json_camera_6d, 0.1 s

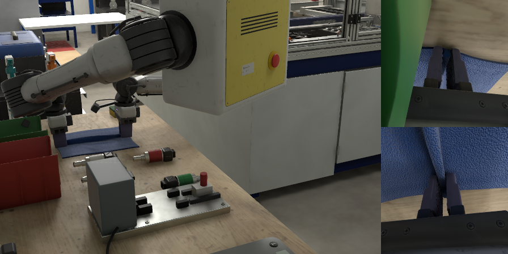R -224 20 1643, -3 94 33, -37 -32 87, 10. L -430 51 1570, 5 93 36, -36 -32 87, 11. Base. Camera 604, -2 -94 -35
{"right": {"position": [-0.224, 0.020, 1.643], "rotation": [-0.930, 0.096, -0.354, -0.366, -0.321, 0.874], "gripper": 0.010}, "left": {"position": [-0.430, 0.051, 1.570], "rotation": [-0.930, 0.177, -0.322, -0.364, -0.320, 0.875], "gripper": 0.011}, "base": [0.000, 0.000, 0.000]}

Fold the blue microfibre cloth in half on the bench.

{"right": {"position": [-0.222, 0.024, 1.643], "rotation": [-0.931, 0.130, -0.341, -0.365, -0.312, 0.877], "gripper": 0.006}, "left": {"position": [-0.425, 0.055, 1.572], "rotation": [-0.937, 0.167, -0.308, -0.347, -0.329, 0.878], "gripper": 0.006}, "base": [0.000, 0.000, 0.000]}
